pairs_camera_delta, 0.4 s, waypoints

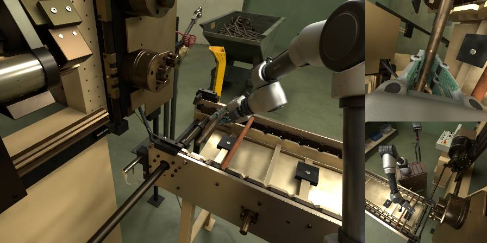R 141 -13 929, -57 25 78, 55 82 13, 17. Camera 1486, 6 -83 -55

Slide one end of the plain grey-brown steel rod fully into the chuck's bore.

position x=-79 y=-80 z=-107 rotation rx=+1.7 ry=-1.5 rz=+1.3 grip=-17
